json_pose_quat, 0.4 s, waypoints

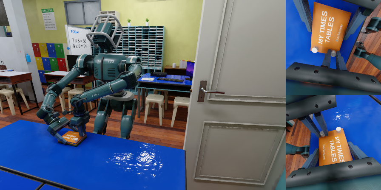R 511 -13 25, -3 77 -64, 100 4 0, 90. L 481 48 41, 0 0 -100, -100 -4 0, 16. Base. Camera 1062 596 540, -90 -28 -33, -30 95 1
{"right": {"position": [0.511, -0.013, 0.025], "rotation": [0.308, -0.627, -0.652, -0.294], "gripper": 0.090}, "left": {"position": [0.481, 0.048, 0.041], "rotation": [0.000, -0.723, 0.691, -0.001], "gripper": 0.016}, "base": [0.000, 0.000, 0.000]}

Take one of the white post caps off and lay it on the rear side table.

{"right": {"position": [0.511, -0.014, 0.024], "rotation": [0.306, -0.627, -0.653, -0.293], "gripper": 0.080}, "left": {"position": [0.481, 0.047, 0.046], "rotation": [0.000, -0.722, 0.692, -0.002], "gripper": 0.000}}
